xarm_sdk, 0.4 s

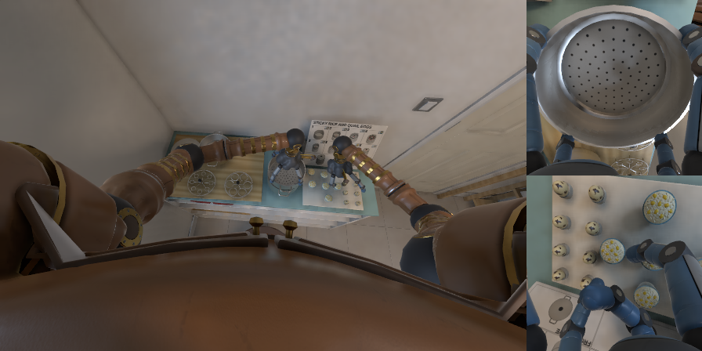R 514 -389 106, -21 -28 -94, 56 75 -35, 96, tips 0 -141 158, 35 0 179, 0 -26 113, -34 0 179. L 521 -83 176, 0 0 -100, -70 -71 0, 195, tips 0 108 179, 108 0 179, 0 -107 179, -107 1 179. Base. Camera 96 3 1050, 39 4 -92, 10 -100 0
right.set_servo_cartesian([514.4, -388.8, 106.1, -159.6, 0.0, 143.6])
right.set_gripper_position(417)
right.move_thumb(0.0, -141.3, 158.2)
right.move_index(34.9, -0.1, 179.4)
right.move_middle(0.0, -25.9, 113.1)
right.move_ring(-34.4, -0.1, 178.7)
left.set_servo_cartesian([521.2, -82.9, 175.5, 179.8, 0.0, -44.7])
left.set_gripper_position(850)
left.move_thumb(0.0, 108.3, 179.1)
left.move_index(108.2, 0.5, 178.9)
left.move_middle(-0.4, -107.2, 179.1)
left.move_ring(-106.7, 0.7, 179.0)
base.move(0.0, 0.0, 0.0)

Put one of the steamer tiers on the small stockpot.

right.set_servo_cartesian([514.4, -388.6, 106.2, -159.6, 0.0, 143.6])
right.set_gripper_position(414)
right.move_thumb(0.0, -141.5, 157.9)
right.move_index(34.6, -0.1, 179.3)
right.move_middle(0.0, -25.8, 113.0)
right.move_ring(-34.6, -0.1, 179.3)
left.set_servo_cartesian([521.2, -82.5, 164.6, 179.8, 0.0, -44.7])
left.set_gripper_position(788)
left.move_thumb(-1.0, 95.1, 183.1)
left.move_index(87.0, 1.2, 184.7)
left.move_middle(-1.0, -87.5, 184.1)
left.move_ring(-84.7, 1.1, 184.0)
base.move(0.1, -0.1, 0.0)
